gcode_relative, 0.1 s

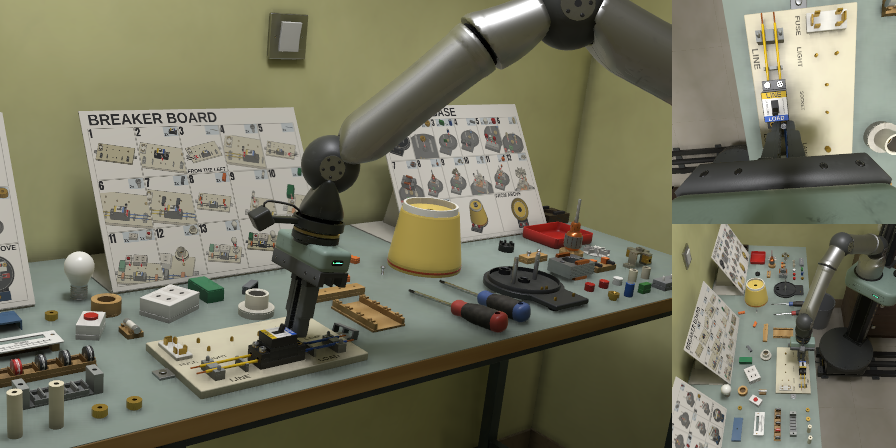R 695 42 52, 12 10 -99, 65 -76 0, 8. Camera 601 1122 500, 5 -96 -27, -99 -7 9

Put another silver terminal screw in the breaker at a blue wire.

G91 G1 X0.0 Y0.0 Z-0.4 A0.0 B0.0 C0.0 S5.5
